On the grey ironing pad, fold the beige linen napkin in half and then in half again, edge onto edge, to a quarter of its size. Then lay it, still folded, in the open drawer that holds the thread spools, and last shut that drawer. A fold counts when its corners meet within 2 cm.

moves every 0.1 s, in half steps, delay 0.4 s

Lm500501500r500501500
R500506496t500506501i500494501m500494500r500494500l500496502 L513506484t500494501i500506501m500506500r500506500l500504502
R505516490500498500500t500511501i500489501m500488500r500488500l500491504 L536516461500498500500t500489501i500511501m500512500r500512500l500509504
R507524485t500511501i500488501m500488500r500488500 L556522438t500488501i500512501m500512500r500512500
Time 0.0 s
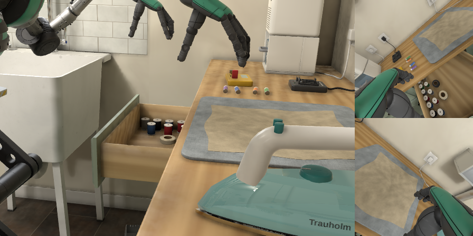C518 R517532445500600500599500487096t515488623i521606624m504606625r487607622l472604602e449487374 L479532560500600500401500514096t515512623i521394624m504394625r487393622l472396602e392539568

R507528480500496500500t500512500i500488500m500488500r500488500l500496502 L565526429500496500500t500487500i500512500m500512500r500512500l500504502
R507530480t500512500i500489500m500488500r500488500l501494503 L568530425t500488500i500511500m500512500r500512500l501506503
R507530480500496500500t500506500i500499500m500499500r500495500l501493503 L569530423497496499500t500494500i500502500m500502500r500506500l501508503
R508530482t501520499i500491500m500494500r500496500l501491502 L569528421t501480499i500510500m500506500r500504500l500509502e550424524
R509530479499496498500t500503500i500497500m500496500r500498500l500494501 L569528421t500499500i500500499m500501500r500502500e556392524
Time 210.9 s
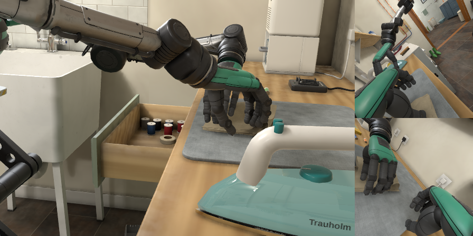C518 R530557423529594516583467545026t515526625i521567625m504567625r488568622l473570609e436499348 L523565460494595469527531591063t515492625i521415625m504414625r487414622l472412609e457539516

L517492504529498491500
L517492504531498491500
L514494503525498493500
hold
hold
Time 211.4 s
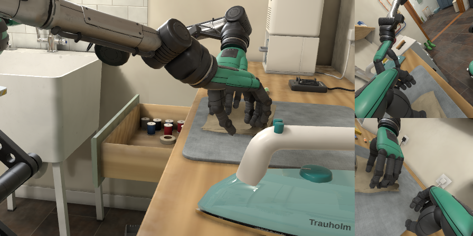C518 R530557423529594516583467545026t515526625i521567625m504567625r488568622l473570609e436499348 L526560462499599486527514595063t515493624i521415625m504414625r487414622l472412609e459535516

hold
hold
L502518495
L505536490502500499500
L505540490
L505528492502500499500
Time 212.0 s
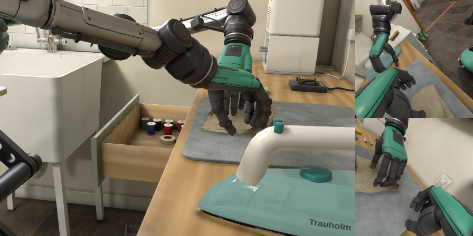C518 R530558423529594516583467545026t515526625i521567625m504567625r488568622l473570609e436499348 L528559463503600500526500597063t515492624i521415625m504414625r487414622l472412609e462531514

L503516497
hold
hold
hold
hold
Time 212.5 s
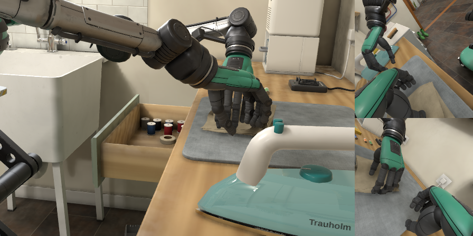C518 R530558423529594516583467545026t515526625i521567625m504567625r488568622l473570609e436499348 L529565462502600501526499597063t515492624i521415625m504414625r487414622l472412609e462532512

L500504500
L500510500
L500514500
L500514500
L498514501
L498514501
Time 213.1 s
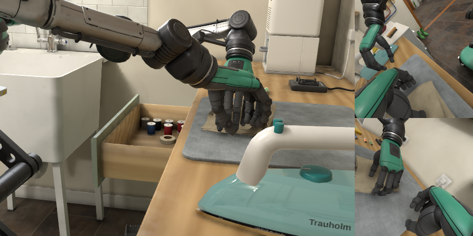C518 R530557423529594516583467545026t515526625i521567625m504567625r488568622l473570609e436499348 L530567462503600501526498597063t515492624i521415625m504414625r487414622l472412609e462532511

L500514500
L501514502
L501514502t502498500
hold
hold
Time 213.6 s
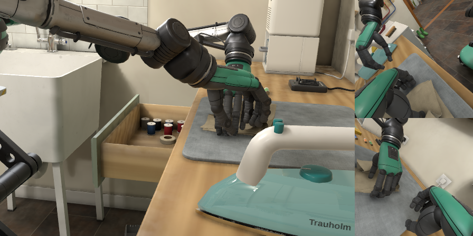C518 R530557423529594516583467545026t515526625i521567625m504567625r488568622l473570609e436499348 L530569461503600501526498597063t514493624i521415625m504414625r487414622l472412609e461532511

L501514502t501493500i500506500m500506500r500505500l500506500
L501514504t501488500i500512500m500511500r500511500l500512500
L502514506t501486501m500512500r500512500l500512500
L503514507t501499501i500512500m500507500r500511500l500505500
L500516506i500505500m500505500r500506500l500504500
L500516506t501499500i500501500m500501500r500505500l500505500
L501516508t502482498i500507499m500504499l500505500
L504514509499500503500t503466492i499516496m500508497r500503500l500504500
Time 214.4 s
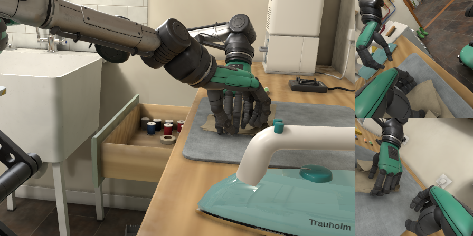C518 R530557423529594516583467545026t515526625i521567625m504567625r488568622l473570609e436499348 L530569462503600501526498597054t514490624i521420625m504423625r487421622l472421609e461532511

L503514507t505456486i499523493m500512496r500503500l500503500
L500514504t505463486i499521493m500512497r500506500l500505500
L500510506t502486495i500513496m500509499r500508500l500508500
L501510508t500497500i500509499m500505501r500508500l500508500
L501512508t500503503i500506500m500503501r500507499l500507500
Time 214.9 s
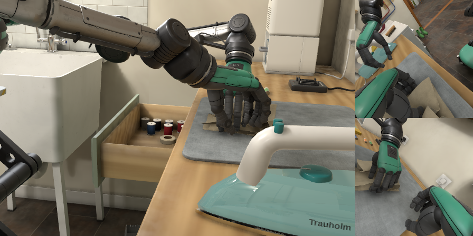C518 R530557423529594516583467545026t515526625i521567625m504567625r488568622l473570609e436499348 L530569463504600502526497597039t514484624i521430625m504430625r488431622l472430609e461532512

Lt499506503i500505500m500503501r500506499l500505500
Lt499507503i500503500r500505500l500504500
Lt499507503m500502501r500504500l501503500
Lt499507503i500501501m500501501
Lt499508503l500502500
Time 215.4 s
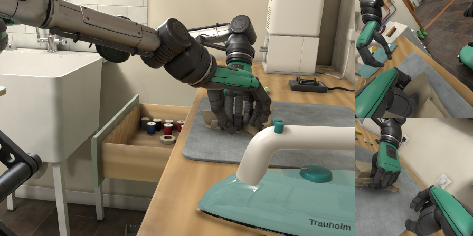C518 R530557423529594516583467545026t515526625i521567625m504567625r488568622l473570609e436499348 L530569464503600500526499597000t517457619i520442624m504442623r487442622l472440609e461532512

Lm500501501r500502500l500502500
Ll500502500
Lr500502500
Ll500501500
Lt499507502
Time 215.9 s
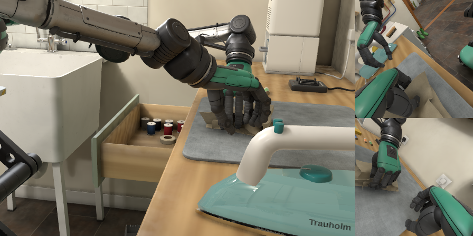C518 R530557423529594516583467545026t515526625i521567625m504567625r488568622l473570609e436499348 L530569463503600500526499596003t516462622i520444625m504443624r487447622l473445609e461532512

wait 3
L501512508501500502500t499510502i501496501m500497501r500495501l499496501
L501508508499504503500t499516503i501486502m500487502r500485501l498485501
L500506506t499520503i500481501m500482501r500473501l499477500
L499506503499504503500t500520502i500484500m500484500r500481499
L500506504t501519501i500486499m500488499l501489499
L502510506498502501500t501518501i500494500m500494500r500496499l502493499
L505514509t501515500
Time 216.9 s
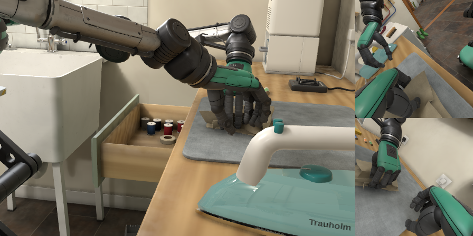C518 R530557423529594516583467545026t515526625i521567625m504567625r488568622l473570609e436499348 L530569464503600500527499596010t515466622i521441625m504441625r487443623l471442610e462532512

L508514510t501514500
L509516512
L511516511t500513501
L511512513
L512510515
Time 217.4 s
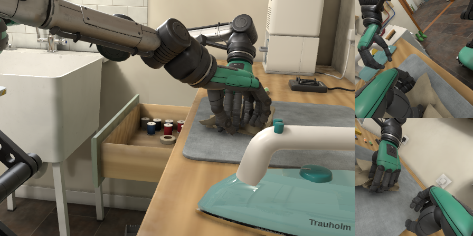C518 R530557423529594516583467544026t515526625i521567625m504567625r488568622l473570609e436499348 L531569464503600498530501595045t515481624i521421626m504422625r487422622l473420609e462531511

L511508513t499511501
L511506511
L507506508t499508501
L505506507
Lt499503501
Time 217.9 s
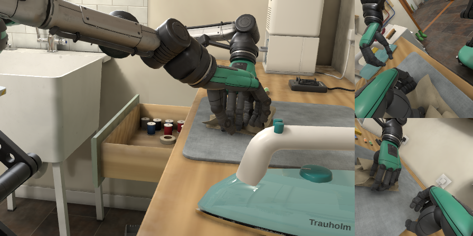C518 R530557423529594516583467545026t515526625i521567625m504567625r488568622l473570609e436499348 L533568466503600499530500595050t516486624i521421626m504421625r487422622l473419609e463529510

Lt499502500
Lt498501500
Lt498500500
Lt498499500
Lt498498499
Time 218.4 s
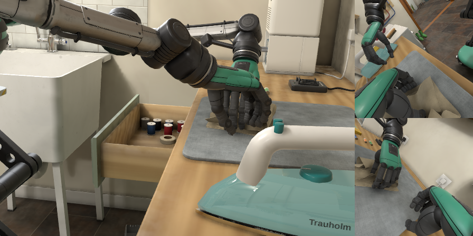C518 R530557423529594516583467545026t515526625i521567625m504567625r488568622l473570609e436499348 L534568467503600499530501596054t516491625i521421626m504421625r487422622l473419609e464527510

Lt499497499
Lt499497499
Lt499496500
Lt499496500
Lt499495500
hold
Lt499494500
hold
Lt499494500
Lt500494499
Lt500494499
hold
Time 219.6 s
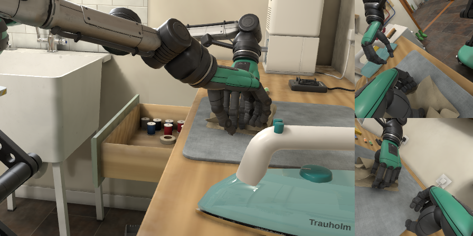C518 R530557423529594516583467545026t515526625i521567625m504567625r488568622l473570609e436499348 L534568468503600499529500596050t514487625i521421626m504421625r487422622l473419609e464527510

hold
L499504498497500503500
L500502500491500504500
L501500502485500506500t501497500
L503498507481500507500
L505500509479500508500
L508502510478500508500t501499501
L511502511481500507500t501500501
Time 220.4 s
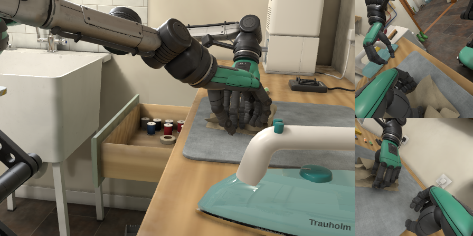C518 R530557423529594516583467545026t515526625i521567625m504567625r488568622l473570609e436499348 L534568468502600497529503596047t514483624i521421626m504421625r487422622l473419609e464526510

L505506509t500503501
Lt499505501
L499506503498502501500t498507501
Lt497509501
Lt497510501
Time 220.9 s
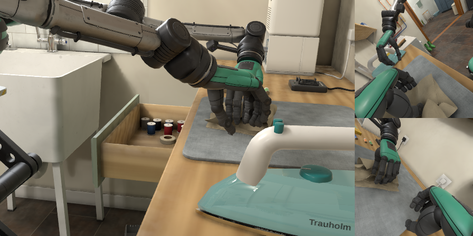C518 R530557423529594516583467545026t515526625i521567625m504567625r488568622l473570609e436499348 L536567469496598479529521594042t517478624i521421626m504421625r487422622l473419609e467518506

L501508502500500500500t497511501
Lt497512500
Lt496512500
Lt496513500e503476486
Re501492502
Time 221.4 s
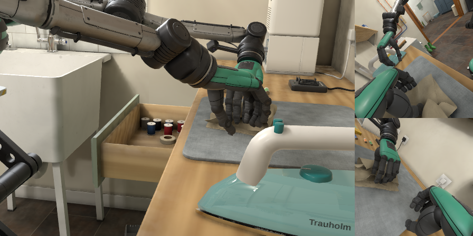C518 R530557423529594516583467545026t515526625i521567625m504567625r488568622l473570609e436499348 L536567470496597477529523593042t517479624i521421626m504421625r487422622l473419609e467515504

Lt497513500e502490493
Lt498512500
Lt498512500
hold
hold
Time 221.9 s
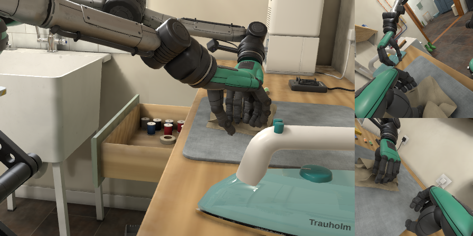C518 R530557423529594516583467544026t515526625i521567625m504567625r488568622l473570609e436499348 L536566469496597477529523593046t515483624i521421626m504421625r487422622l473419609e468512503

Lt499512501
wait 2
Lt499512500
hold
L501508502e496524512
L497498499e488562537
L491488499e485570544
L487474500499496503500t500506500e483558545
L488454502502488499500t501498500e482548549
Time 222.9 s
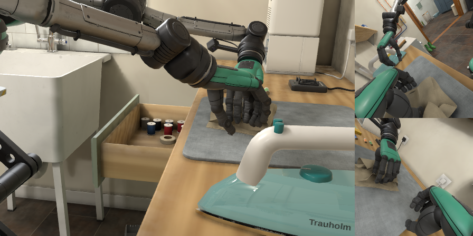C518 R530557423529594516583467545026t515526625i521567625m504567625r488568622l473570609e436498348 L536566469496597478529522593048t514485625i521421626m504421625r487422622l473419609e468511502

L491448510506482500500t501491500
L499448520508476499500t501490500
R500500500 L504458526508474499500
L505464524508476499500
L502474516506482498500
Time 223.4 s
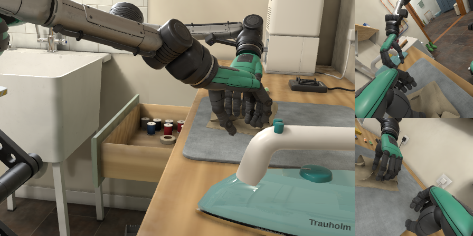C518 R530558423529594516583467545026t515526625i521567625m504567625r488568622l473570609e436498348 L535561469497598479526521594059t514495625i521421626m504421625r487422622l473419609e464525512

L501486508
hold
hold
hold
R503498537502492499500t500495500i500505500m500505500r500505500l500505500 L504496526501498502500
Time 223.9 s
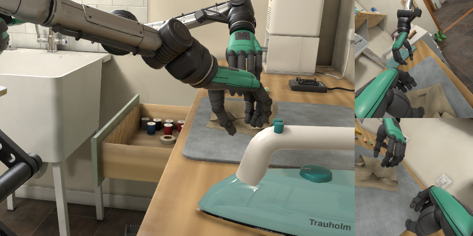C518 R530557423529594516583467545026t515526625i521567625m504567625r488568622l473570609e436498348 L535551475502599486506514599049t515485625i521421626m504421625r487422622l473419609e461529521

R509496576505484496500t500489500i500511500m500511500r500511500l500511500 L506492555501496502500
R513494604505478492500t500484500i500515500m500515500r500515500l500515500 L508488578500494500500
R514494610505476492500t500487500i500513500m500513500r500513500 L508490584500492500500
R509498610505474492500 L508488584500492500500
R506500607507474491500l500502500 L509488580501494502500
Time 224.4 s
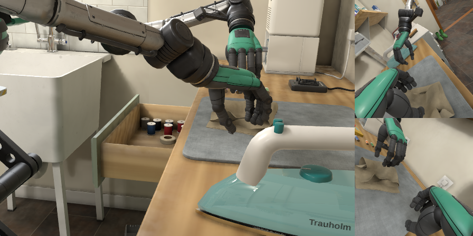C518 R530557428529594518581466547031t515524625i521570625m504570625r488571622l472573609e437498350 L535550478502599487505513599049t515485625i521421626m504421625r487422622l473419609e461529522

R503506599508474493500l500502500e534472584 L508490572503492501500
R501508587507476495500 L508494566502490499500
R501512570504482494500e518460583 L507496559500490500500
R501520553502488495500e513502557 L507498553500490500500
R499532532502494499500e509528531 L505498537500492500500
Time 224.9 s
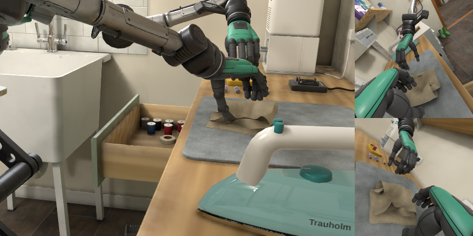C518 R533557453530591528568459560061t515509625i521585625m504585625r487586622l472586609e447498366 L537547497502599486499514599049t515485625i521421626m504421625r487422622l473419609e460525530

R502528516e506530515 L504498526502494499500
R502518506e503524503 L502500512502496499500
R501506502 L500500504
hold
hold
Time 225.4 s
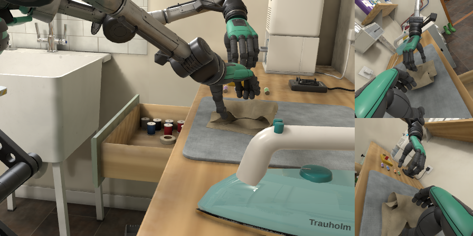C518 R533562470528589536558455568062t515508625i521585625m504585625r487586622l472588609e452492385 L539546512503599486490514599049t515485625i521421626m504421625r487422622l473419609e459522535

hold
hold
R503504501
R505508502
R505510502
R503510503
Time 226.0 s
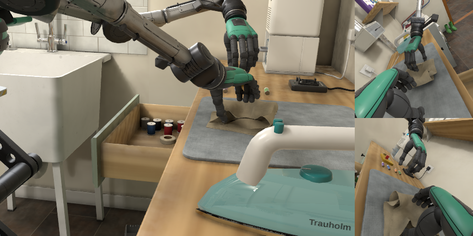C518 R533564471528589536558454568062t515508625i521585625m504585625r487586622l472588609e452495385 L539546514504599487489513599049t515485625i521421626m504421625r487422622l473419609e458522536

R504510505
R504510505
R502510506
L503502501
hold
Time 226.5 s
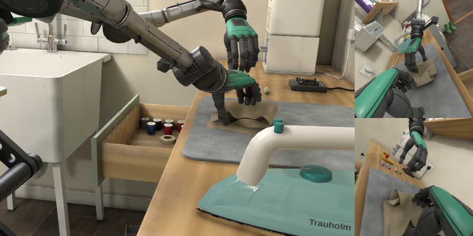C518 R534565471529589536558454568062t515508625i521585625m504585625r487586622l472588609e453496387 L539546514504599487489513599049t515485625i521421626m504421625r487422622l473419609e458522536

R503510503t501499499
hold
hold
Rt502499500
Rt502499501
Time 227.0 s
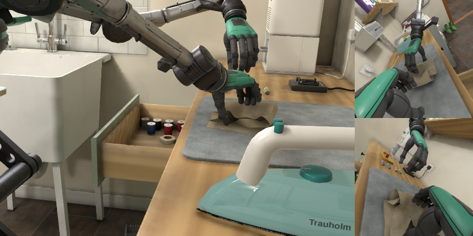C518 R535566472528589535558455568062t514509625i521585625m504585625r487586622l472588609e453495389 L539546513504599487489513599049t515485625i521421626m504421625r487422622l473419609e458522536

R501506504
R501504504
R503504503
R503504501
R501502502t502499501
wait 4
